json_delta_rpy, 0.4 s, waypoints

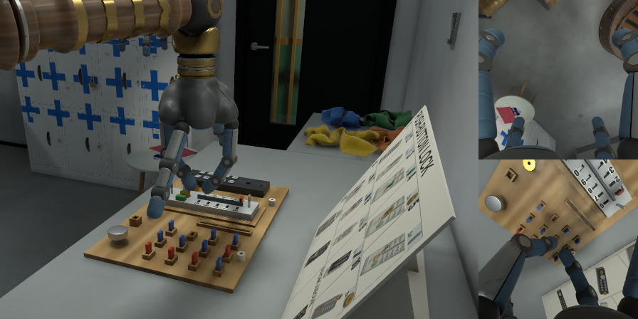R 736 -137 126, 1 0 -100, 97 -26 1, 10, tips 0 -15 179, 146 0 158, 0 15 179, -146 0 158. L 489 543 284, 0 0 -100, 0 -100 0, 195, tips 0 110 179, 110 0 179, 0 -110 179, -110 0 179. Camera 839 -767 402, -5 94 -34, 100 7 3

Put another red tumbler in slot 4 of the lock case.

{"right": {"position": {"x": -32.9, "y": -64.0, "z": -47.8}, "rotation": {"roll": -0.2, "pitch": 0.7, "yaw": -0.1}, "thumb": {"thumb_x": 0.0, "thumb_y": 0.5, "thumb_z": 0.1}, "index": {"index_x": 0.2, "index_y": 0.0, "index_z": 0.4}, "middle": {"middle_x": 0.0, "middle_y": -0.2, "middle_z": 0.3}, "ring": {"ring_x": 0.7, "ring_y": 0.0, "ring_z": 0.6}}, "left": {"position": {"x": -0.2, "y": -0.2, "z": 0.5}, "rotation": {"roll": 0.0, "pitch": -0.1, "yaw": 0.0}}}
